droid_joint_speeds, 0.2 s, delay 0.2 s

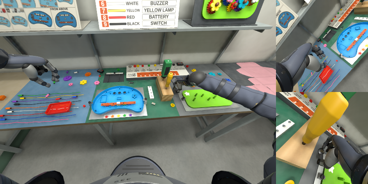R joints 70 58 -80 105 47 -59 53, 588 -263 43, 4 0 -100, 100 5 4, 11, tips 17 28 107, 17 64 108, 6 44 69, -10 41 61, -21 40 55. L joints 73 90 -44 124 93 -79 21, 420 360 268, 0 0 -100, -97 25 0, 19, tips 15 -30 124, 24 -64 126, 7 -63 126, -10 -40 66, -22 -39 60. Torso joints 605. Base. Head 0 49. Camera 128 0 534, 66 0 -75, 0 -100 0

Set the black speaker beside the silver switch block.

[-0.04, 0.02, 0.06, 0.54, -0.24, -0.82, 0.86, 0.91, 0.000, 0.000, 0.000, 0.000, 0.000, 0.000, 0.000, 0.000, 0.000, 0.000, 0.000, 0.000, 0.000, 0.000, 0.000, 0.00, 0.00, 0.00, 0.00, 0.00, 0.00, 0.00, 0.80, 0.000, 0.000, 0.000, 0.000, 0.000, 0.000, 0.000, 0.000, 0.000, 0.000, 0.000, 0.000, 0.000, 0.000, 0.000, 0.000, 0.000, 0.000, 0.00, 0.00, 0.00]
